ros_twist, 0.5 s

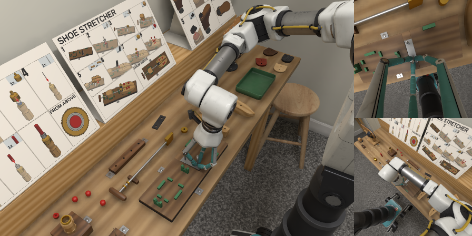R 374 -15 37, 18 -3 -98, -77 -63 -12, 5, tips 0 -8 200, 9 6 201, -7 5 199. Base. Camera 125 551 835, 36 -62 -69, -87 -50 0

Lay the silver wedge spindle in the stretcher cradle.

twist: {linear: {x: 0.003, y: 0.000, z: 0.089}, angular: {x: 0.00, y: 0.00, z: 0.00}}
gripper: {position: 0.022}
thumb: {thumb_x: 0.000, thumb_y: -0.016, thumb_z: 0.000}
index: {index_x: 0.012, index_y: 0.008, index_z: 0.000}
middle: {middle_x: -0.015, middle_y: 0.008, middle_z: 0.001}
cmd_vel: {linear: {x: 0.000, y: 0.000}, angular: {z: 0.000}}
